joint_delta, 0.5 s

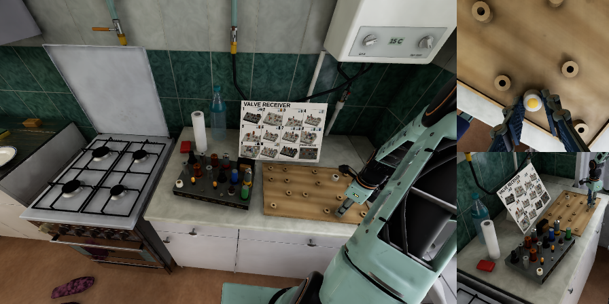R joints 38 41 3 107 -3 32 -80, 417 -275 36, 0 0 -100, 73 -68 0, 29. Torso joints 432. Base. Camera 2 143 713, 72 7 -69, 10 -100 0

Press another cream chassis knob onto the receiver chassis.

R499479502505501515502494 B500500500
